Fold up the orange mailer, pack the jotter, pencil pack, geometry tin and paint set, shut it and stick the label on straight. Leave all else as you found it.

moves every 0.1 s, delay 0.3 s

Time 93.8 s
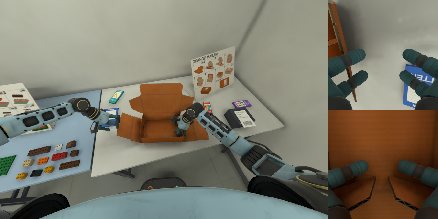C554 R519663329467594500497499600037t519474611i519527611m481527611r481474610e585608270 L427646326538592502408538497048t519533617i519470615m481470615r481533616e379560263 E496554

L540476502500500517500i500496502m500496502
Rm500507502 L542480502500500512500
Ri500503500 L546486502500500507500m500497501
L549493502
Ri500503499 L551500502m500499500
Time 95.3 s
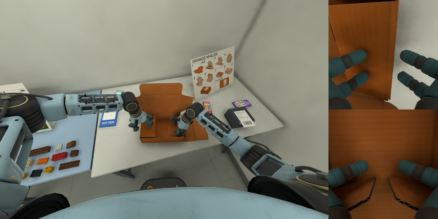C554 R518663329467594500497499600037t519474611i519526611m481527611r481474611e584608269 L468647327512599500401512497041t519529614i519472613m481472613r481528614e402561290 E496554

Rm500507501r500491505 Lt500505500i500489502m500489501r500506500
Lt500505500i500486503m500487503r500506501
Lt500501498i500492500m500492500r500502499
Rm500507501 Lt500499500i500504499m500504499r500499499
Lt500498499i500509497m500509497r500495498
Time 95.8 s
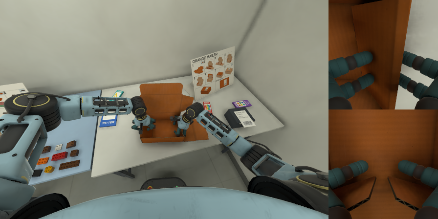C554 R518663329467594500497499600037t519474611i519526611m481527611r481474611e584608270 L469654327501600500400501497033t519526610i519477609m481477609r481526610e410564293 E496554

Lt500496499i500512495m500512495r500492497
L501502500i500509496m500509496r500493497
L500504500t500497499i500503499m500503499r500495498
L499506500t500494497i500504499m500504499r500490495
L498508500t500490495i500509495m500509495r500484491
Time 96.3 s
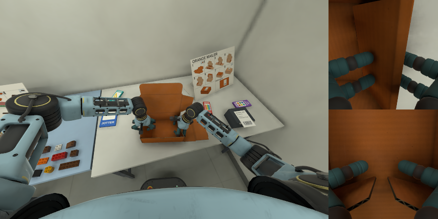C554 R518663329467594500497499600037t519474611i519526611m481526611r481474611e584608270 L469654327501600501400501497027t519525609i519482607m481482607r481524609e411564293 E496554

L497509500t500489494i500512493m500511493r500483489
L498509500t500490494i500512493m500512493r500483490
L499508500t500493495i500510496m500510496r500488495
L498510500t500495496i500508498m500508498r500491497
L497511500499501501500t500496497i500507497m500507497r500492497e503502501
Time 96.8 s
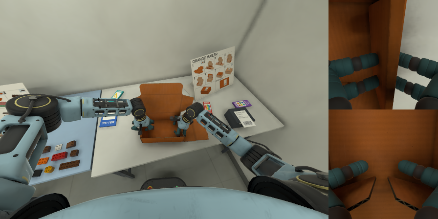C554 R519663329467594500497499600037t519474611i519526611m481526611r481474611e585608270 L468656327501600501400501497014t519518607i519488604m481488604r481517604e410565293 E496554

L496512500t500497498i500506498m500506498r500493498
R499509501 L496512500t500493495i500510494m500510494r500488494
L496512500t500492495i500511494m500511494r500487493
Rr500490505 L495512500t500492494
Rm500506501 Lr500486493
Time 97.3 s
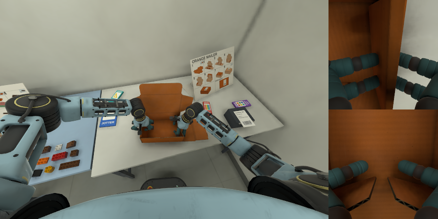C554 R518663329467594500498499600037t519474611i519526611m481527611r481474611e583608270 L467657327501600501400501497014t519518607i519488604m481488604r481518605e409565294 E496554

L494512500
Rt499499501i500504501 Li500512493
Lm500512493
hold
Ri500503500 L495510500
L495509500
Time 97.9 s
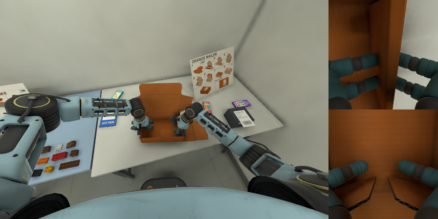C554 R518663330467594500498499600037t518473611i519527611m481526611r481474611e583608271 L467657328501600501400501497013t519517607i519488604m481488604r481517605e409565294 E496554

Rt500501499 L494507500
L494505500
Rt501501499i500502499 L495504500
hold
Rm500506502
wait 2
L495511500t500496497i500509495m500509495r500491495
L495516500t500497498i500507497m500507497r500493497
L494517500t500499498i500505498m500505498r500495498
L494517500t500499499i500504500m500504500r500496499
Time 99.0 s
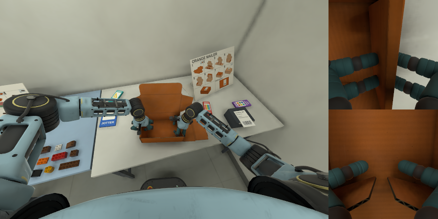C554 R518663329467594500498499600036t519474611i519526611m481526611r481474611e583608270 L467656327501600501400501497013t519517607i519488605m481488605r481516605e409564293 E496554

Lt500500499i500503501m500503501r500497500
Li500502502m500502502
R499510500r500489505 Lm500501503r500497501
Lt500499500i500502503
Lt500496498i500506500m500506500r500493498
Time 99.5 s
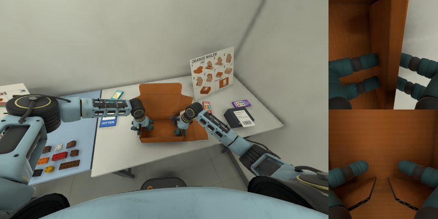C554 R517663330467594500498499600036t519474611i519526611m481527611r481474611e583608271 L467657328501600501400501497015t519518607i519488603m481488603r481518605e409565294 E496554

Lt500492495i500511495m500511494r500487492
Lt500491494i500513493m500513493r500485490
hold
L493508500m500513493
L493506500
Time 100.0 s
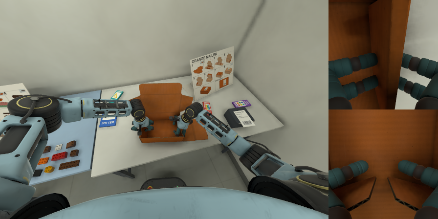C554 R517663329467594500498499600036t519474611i519526611m481527611r481474611e583608270 L467658327501600501400501497015t519518607i519487604m481487605r481518607e409566293 E496554

L493503500
Rr500489506 L494500500
Ri500503501 L494498500
R499509500
Rt500499501 Li500514491m500514491
R500509500
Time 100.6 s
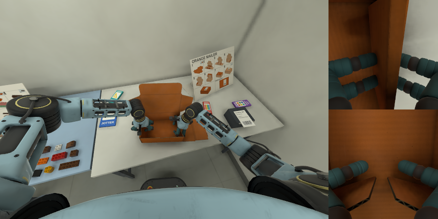C554 R517663329467594500498499600036t519474611i519526611m481527611r481474611e583608270 L467658327501600500400501497015t519517607i519486605m481486605r481517607e409565293 E496554

Ri500502500
Lt500493495
Ri500502499 L495501500t500495496i500513492m500512492r500488491
Rt500501499 L495506500t500497498i500510495m500510495r500491494
L495511500t500498498i500508496m500508496r500493495
L495511500t500499499i500506497m500506497r500495496
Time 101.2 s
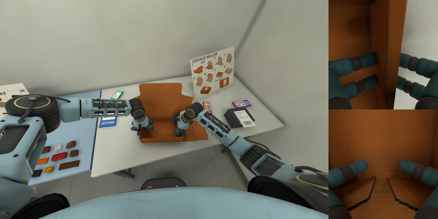C554 R517663329467594500497499600038t519473612i519527611m481527611r481474611e583608270 L466657327501600500400501497014t519517607i519487606m481487606r481517607e409565293 E496554

Ri500502500 L495511500t500499499i500505499m500504499r500496497
Lt500499499i500503500m500503500r500496498
Li500503501m500503501r500497499
R500510500 Lt500499500m500502501
Rr500488505 Lt500499500i500502502
Rm500505501 Lt500497498i500506499m500506499r500493497
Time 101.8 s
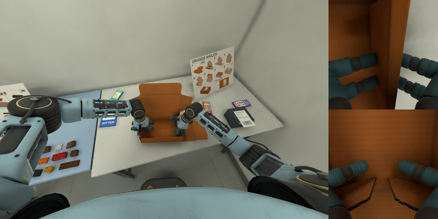C554 R517663329467594500497499600036t519474611i519526611m481527611r481474611e583608270 L467658327501600501400501497016t519519607i519487604m481487605r481518607e409566293 E496554

Lt500493495i500511495m500511495r500487492
Lt500492494i500513493m500513493r500485490
Lt500492494
L495508500
L495505500
L495502500
L495499500
L495498500
Li500514491m500514491
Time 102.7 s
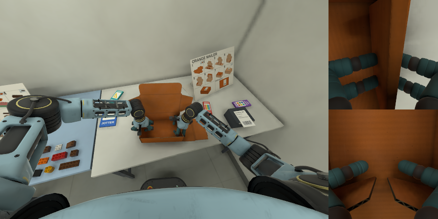C554 R517663329467594500497499600036t519474611i519526611m481526611r481474611e583608270 L467658327501600500400501497015t519518607i519487605m481487605r481517606e409566293 E496554

R500509500
hold
Lt500493495
Li500511493m500511493
Rm500506502 Li500509494m500509494
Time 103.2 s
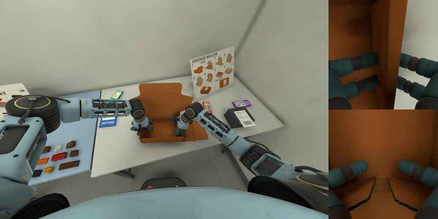C554 R517663329467594500498499600036t519474611i519526611m481526610r481474611e583608270 L466658326500600500400501497012t519517607i519488605m481489605r481517607e409565292 E496554

Li500508495m500507495r500489491
Lt500492495i500510496m500510496r500487492
Rt500499501 Lt500494496i500508497m500508497r500488493
L499506501t500496498i500506499m500506499r500491496
L499512501t500498499i500504499m500504499r500493496
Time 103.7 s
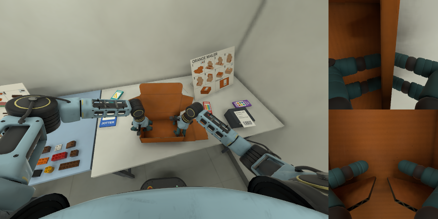C554 R518663329467594500497499600036t519474611i519526611m481526611r481474611e584608270 L466658326500600500400500497005t519514606i519493603m481493603r481513605e409565292 E496554

L500517500t500499499i500503499m500503499r500494497e505506501
L500521500t500499500i500502500m500502500r500496498
R500509500 L500523500i500501501m500501501r500497499
Rt499501500r500488506 L500521500t500500501
Rt499501499 L500517501r500497500
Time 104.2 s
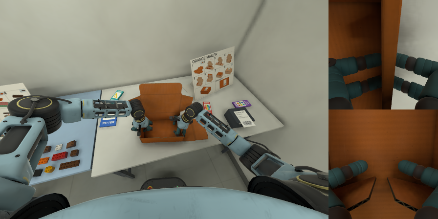C554 R518663330467594500497499600037t519473611i519526611m481526611r481474611e583608271 L466660327500600501400500497005t519514606i519493604m481493604r481513606e410566293 E496554

Ri500503501 L500515500i500501500m500501500r500498500
hold
L499513500
Ri500502500 Lm500500501
Rt501500500 Li500500501
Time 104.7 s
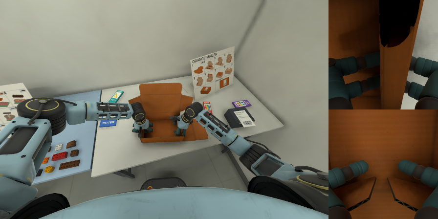C554 R518663330467594500497499600037t518474611i519527611m481527611r481474611e583608271 L466665327500600500400500497006t519515607i519492606m481493606r481514606e412569294 E496554

R500510500
hold
R501501500499500500500t500487511i500516512m500522513r500471514 Lt500497498i500505497m500505497r500494497
R502486500499500496500t500476521i500526520m500531520r500464520 Lt500493495i500510492m500510492r500488492
R502473500498500493500t500476521i500525520m500530520r500467520 Lt500492494i500512490m500512490r500486490
R498468499498500492500t500489511i500513513m500518513r500478513
R493469500499500491500t500500503i500502506m500508505
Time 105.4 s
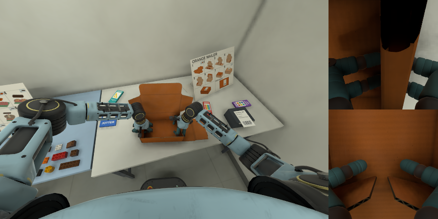C554 R518662330469595500498499600050t519468617i519534617m481531616r481472615e583608271 L466665327500600500400500497006t519514607i519493606m481493606r481514607e412569294 E496554

R487477500500499489500t500499500i500498502m500500501r500497501
R479487500500499488500t500496500i500500501m500501500r500497500
R469494500500500489500t500492500i500505499m500505499r500495499
R469497500500500492500t500490499i500510498m500511498r500490498
R476499500500500495500t500491498i500510497m500513497r500488497
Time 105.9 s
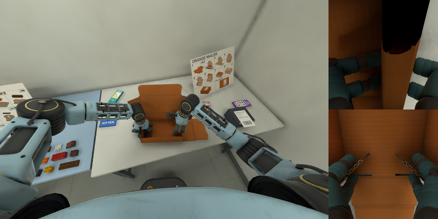C554 R517651329482598498497501600086t518450633i519552634m481551634r481448634e581605276 L466665327500600501400500497004t519514607i519494606m481494606r481514606e411569293 E496554

R486500500t500494499i500507498m500514497r500487497
R493500501m500511496r500489496
R497493501t500512500i500490499m500492499r500508499
R499479501t500512500
R501470501t500511500i500489500m500488500r500512500
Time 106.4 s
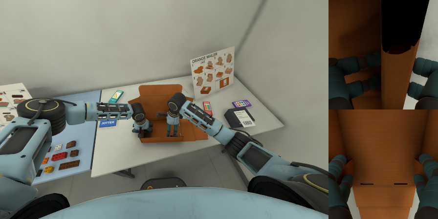C554 R508650328492600498497501600109t518437631i519562632m481561632r481439632e571605281 L466665327500600501400500497004t519514607i519494606m481494606r481513606e411569293 E496554

R503470501t500510499i500489500m500489500r500510500
R508477500t500511494i500488495m500489495r500511496 L499511500
R513484499500500501500t500511490i500489492m500489490r500511491 L499509500
R521489498499500502500t500517482i500485485m500485484r500514485 L499507500
R530492496499500503500t500514485i500485484m500485484r500515483e529496491 L498503500
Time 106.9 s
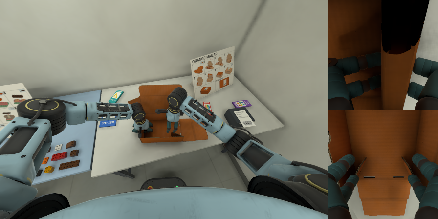C554 R508641328491600499497501600081t518452631i519549631m481548631r481451631e571604283 L466665327500600501400500497004t519514607i519494606m481494606r481513606e411569293 E496554

R539493495499500503500t500504497i500495498m500496499r500505498e541490491 L498500501
R543493493500500503500t500505499i500489495m500489496r500511495e546487488 L498497501
R545494492500500503500t500501499i500499499m500500499r500501499 L498495500
R545496489500500503500t500508494i500490494m500489493r500510494
R544500487502500503500t500511492i500484491m500484490r500516491
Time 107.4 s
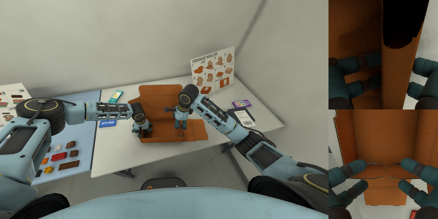C554 R519636326488599498497501600046t519470615i519531618m481531618r481468618e580602280 L466664326500600500400500497004t519514607i519494606m481494606r481513607e411568292 E496554

R543506484504501503500t500500499i500501499m500500499r500500499
R541512483507501503500t500502498i500494494m500495495r500506494
R540517483508502502500t500493502i500509500m500509501r500491500e537486456 L500498500499500500500
R536521482510502500500m500507500e533484456 L500497500497500500500
R533525481512502497500t500495502 L500496501494500499500
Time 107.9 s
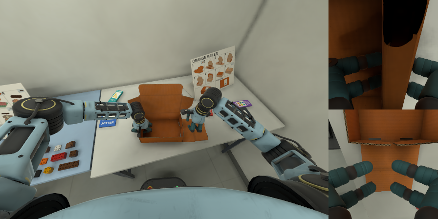C554 R537636321483599502498498600026t519478610i519520612m481520611r481480612e598597270 L465663326500600500400500497004t519514607i519494606m481494606r481513607e410567291 E496554

R528529480513501494500t500498501r500496501 L499495500493500499500
R524533480515501491500 L499495501492500499500
R519535482516501489500 L500494500492500499500
R515535485518501490500 L500494501492500499500
R510533489521501492500 L499494500492500499500
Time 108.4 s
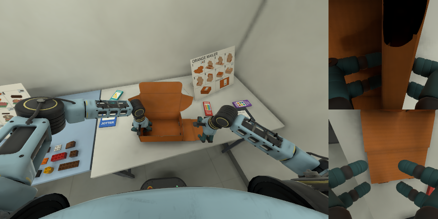C554 R551646315486597518500482598038t519473612i519527611m481527611r481473611e612590252 L465662326500600493400500497004t519514607i519494606m481494606r481513607e411568292 E496554

R506530493525501496500 L499494501492500500500
R501524502523501498500 L499495500493500500500
R498515514516500500500
R498507525
R498503531
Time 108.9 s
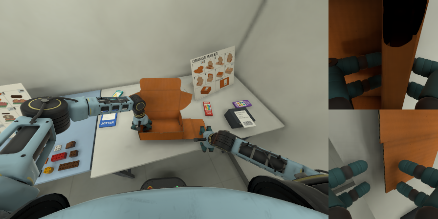C554 R557659311497590544498455590038t519473612i519527611m481527612r481473612e615588241 L465660327500598482400500497004t519514607i519494606m481494606r481513607e414568293 E496554

R499502529 L500500500
R499502520
hold
Rr500497502
Rt500498501
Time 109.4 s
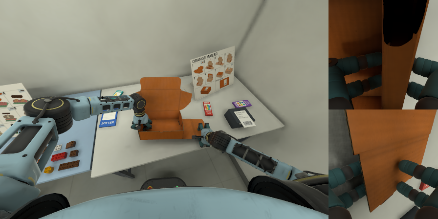C554 R556662321497585553498447585037t519474611i519527611m481527612r481474610e612593241 L465659327500598479400499497004t519514607i519494606m481494606r481513607e415569294 E496554

Rt500498502r500496503
Rt500497502
Rr500496503
Rr500496503 L499499499
hold
Rt500497502r500496503 L498499499
Rr500495503 L499499499
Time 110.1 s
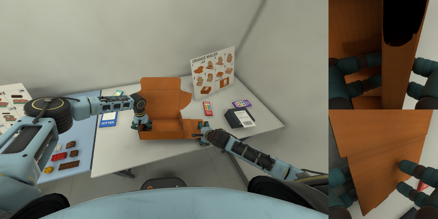C554 R556661322497585553498447585038t519473611i519527611m481527612r481474611e611594242 L465659327500598479400499497004t519514607i519494606m481494606r481513607e415569294 E496554

hold
hold
Rr500495503 L500503499505500499500
L500506498509500500500
L499508497513500500500e489494497
L500508497514500500500t500494496i500508493m500508492r500489492
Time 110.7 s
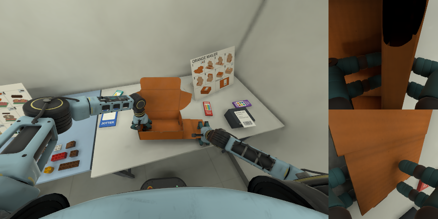C554 R556661322497585553498447585038t519473612i519527611m481527612r481473612e611594243 L465659327500598479400499497004t519514607i519494606m481494606r481513607e415569294 E496554

L500507497513500500500t500498499i500503498m500503498r500496498
Rr500494503 L500506497510500500500t500501500i500499500m500499500r500501500
L500504498t500503500i500497500m500497500r500503500
L500502499503500500500t500505499i500495499m500495499r500505499
Lt500511502i500483500m500483500r500511501
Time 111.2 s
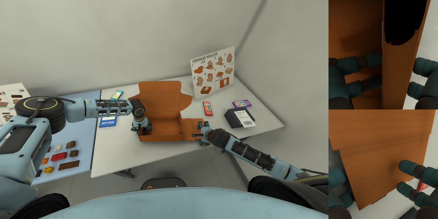C554 R556661322497585553498447585038t519473612i519527611m481527612r481473612e611594243 L465662326500600494400500497004t519514607i519493607m481493607r481513607e411567293 E496554

L500497499t500507501i500487501m500488501r500508501
Rt500497501 L500482500t500509505i500485505m500485505r500509505
L500463500t500504503i500492504m500492504r500505503
Rr500493503 L500446500e486472498
L500438499t500502501i500496502m500496502r500503502e485466497
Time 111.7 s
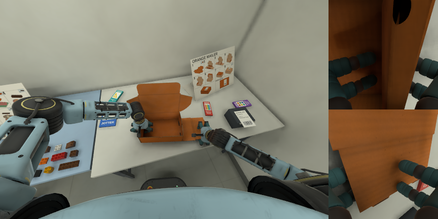C554 R556661323497585553498447585038t519473612i519527611m481527612r481473612e611594243 L465663326500600500400500497026t519523609i519481607m481481608r481522608e410567292 E496554

L503443499500504500500t500511509i500488509m500488509r500511509
L506454499499509500500
L510470500499521500500
L513483500499533500500
L516492500500542500500
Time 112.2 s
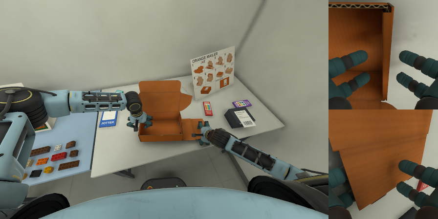C554 R556661323497585553498447585039t519472612i519527611m481527612r481473612e611593243 L465643326500600501400500498043t519530614i519471613m481471613r481529613e405556291 E496554

L517497500500546500500e515499508
L519499500500547500500e516498508
L519499500500547500500
L519500500500547500500
L519500500500547500500
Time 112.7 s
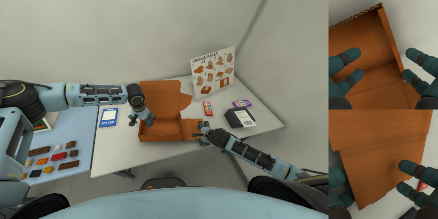C554 R556661323497585553498447585039t519472612i519527611m481527612r481473612e611593243 L470635326500600500409500541060t519538620i519462620m481462620r481538620e407553293 E496554

Rt500498501 L518501500501547500500
Rr500493503 L518502500501546500500t500503505i500496508m500496508r500504508e515500506
L516505500501541500500t500507510i500494510m500494510r500506510
L514511500500534500500t500506509m500494509
L510526500500522500500t500505506i500494506m500493506r500507506
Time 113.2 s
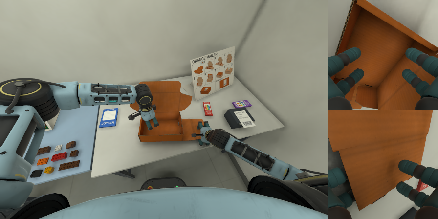C554 R556662323497585553498447585039t519472612i519527611m481527612r481473612e611594243 L478636327500600500454500589060t519538620i519462620m481462620r481538620e414555295 E496554

L506543500t500504503r500505503
L502553500t500503501m500497501
Rr500492503 L500555499e514529499
L499546499i500499500e513524499
L499535499
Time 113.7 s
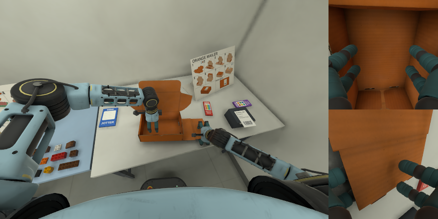C554 R556661323497585553498447585039t519472612i519527611m481527612r481473612e611593243 L484643327500600500496500600077t519547631i519453631m481453631r481547631e420558297 E496554

L500521499
hold
hold
hold
R496503501499493499500t500498500r500492503
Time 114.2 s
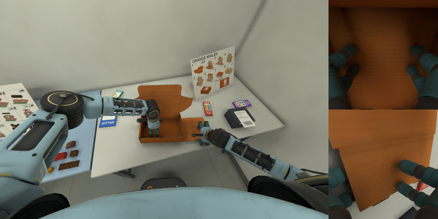C554 R556661323497585553498447585039t519472612i519527611m481527612r481473612e611594243 L484660327500600500497500600080t519548631i519452631m481452631r481548631e424567297 E496554

R493501502498485498500r500492503
R491496503497480497500r500492503
R491490504496477498500r500492503
R489482505495471500500r500493503 Lt500499500
R488475505494463501500t500499500r500499500
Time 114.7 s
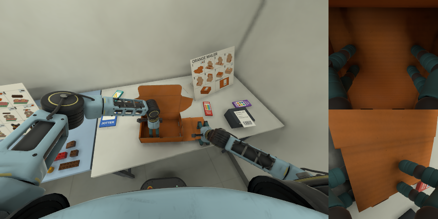C554 R555661323495585552492447585039t519472612i519527611m481527612r481472612e611593244 L484660327500600500497500600081t519548631i519452631m481452631r481548631e425567298 E496554

R486473505493456502500i500499500m500499500r500501500 Lm500500501
R485472505494453503500t500503499i500496499m500496499r500505499 Li500501501
R483472506497452504500t500506497i500493497m500493497r500508497 Lm500500501
R480471506500452505500i500493497m500493497r500508497
R477471506502452504500t500500499i500503501m500503501r500500497 Lr500499500
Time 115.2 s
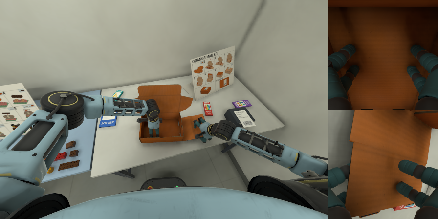C554 R550655324476588540455453576040t519471613i519527611m481527611r481469615e616584251 L484660327500600500497500600081t519548631i519452631m481452631r481548631e424567297 E496554

R474470506503452502500r500498499
R469469507503455499500t500498500 Lr500498500
R463469508502460497500 Lm500498500
R456470509500471494500r500499500
R451473508498482492500 Lt499499501m500497500
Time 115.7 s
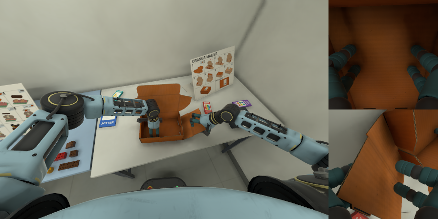C554 R542644326454587516419451533036t519473612i519524611m481524610r481474612e615581259 L484660327500600499497501600080t519548631i519452631m481454631r481549631e424567297 E496554

R448478505498492492500 Lr500498501
R453482502499497493500t500493505i500507505m500507505r500493505
R482483501t500492506 Lm500496500
R515482501500500497500t500492505 Li500500499
R541486501500500497500t500495503
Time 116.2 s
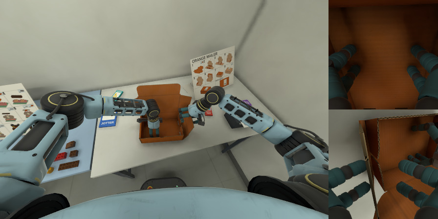C554 R526634328458591498409458499039t519472612i519527612m481527611r481473612e602588275 L484660327500600500496500600080t519548631i519452631m481453631r481548631e424567297 E496554

R553491501500500496500 Lm500496500
R557495501500500495500t500499500 Lr500499500
R554496501500500495500t500502498
R539497501t500503498 Li500500501
R521499500 Lm500495500
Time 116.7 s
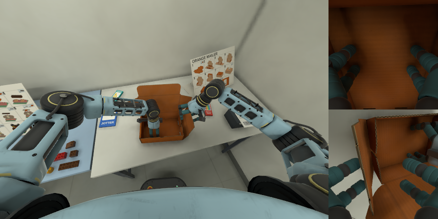C554 R530628329463593498407463498054t519463619i519533616m481533616r481466617e604585276 L484660327500600500496500600080t518548631i519452631m481453631r481548631e424567297 E496554

hold
hold
hold
Lt500500499r500499499
R508503501501499500500
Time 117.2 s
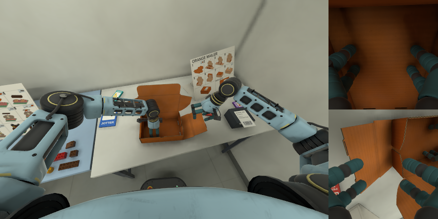C554 R545627329467594498406467498051t519466617i519533617m481533616r481466617e611579271 L484660327500600500496500600080t518548631i519452631m481453631r481548631e424567297 E496554

R524510505501498500500
R540519508502496501500 Lm500495499
R550527510501496503500
R548533510501497503500 Lt500500501
R538537508500498503500 Li500499500m500499500r500499501
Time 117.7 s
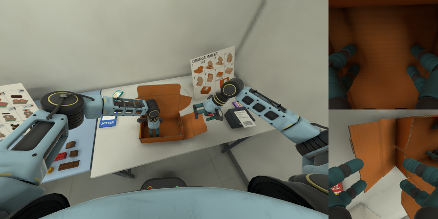C554 R550629330467594498406467497051t519466617i519533617m481533616r481466617e612579270 L484660327500600499497501600080t518548630i519452631m481452631r481548630e424567297 E496554

R524539505 Lm500503501
R511539503
R499533500
R489523499 Li500498500m500503500
R480507498501500497500 Lt500498501m500504501r500499501
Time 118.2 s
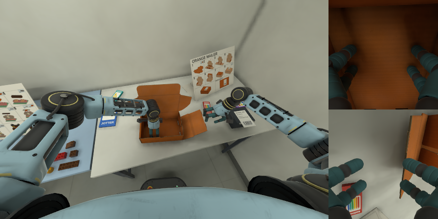C554 R566643334463593497408462493051t519466617i519533617m481533616r481466617e614579265 L484660327500600500497500600080t519549631i519453631m481449631r481548631e424567297 E496554

R471492496501500492500 Lm500504501
R463482496501499487500i500504502m500504502 Li500498501m500505501
R460475496501500484500i500506503m500506503
R462471497501500484500 Li500505501m500506501r500496500
R464471497502500484500i500504502m500504502 Lt500494500i500511501m500511501r500490500
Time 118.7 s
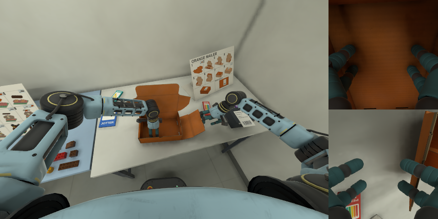C554 R561647334465594497407465493048t519466617i519530615m481530615r481466617e611582267 L483660327500600500497500600081t519549631i519451631m481450631r481548631e423567297 E496554

R462475496501500487500 Lt500492500i500515500m500514500r500486500
R458481496
R453488496e475507524 Li500511500r500491500
R450495495i500501500m500501500 Lt500498500i500504500m500505500r500497500
R450502496i500500499 Lt500499500i500501500m500501500r500500501
